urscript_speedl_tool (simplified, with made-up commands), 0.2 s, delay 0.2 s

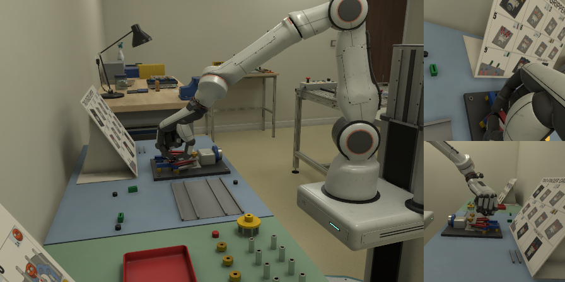R -128 390 1137, -2 100 -3, -89 0 47, 0, tips 24 51 155, 26 80 157, 9 63 91, -14 61 81, -31 59 73. Base. Camera 1264, -1 28 96, 100 2 0

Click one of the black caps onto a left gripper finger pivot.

speedl(in_tool([0.001, 0.005, 0.009, 0.00, 0.00, 0.00]), a=5)
rq_move(255)
set_thumb([0.000, 0.000, 0.000])
set_index([0.000, 0.000, 0.000])
set_middle([0.000, 0.000, 0.000])
set_ring([0.000, 0.000, 0.000])
set_little([0.000, 0.000, 0.000])
set_base([0.000, 0.000, 0.00])
